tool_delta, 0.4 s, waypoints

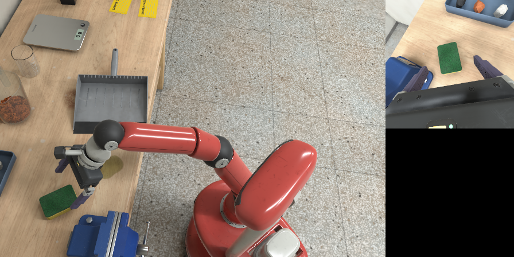R -259 897 344, -55 77 -33, -51 0 86, 110. Camera 1857, 9 85 52, 99 -10 0

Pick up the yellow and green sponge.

R492496547500501500483
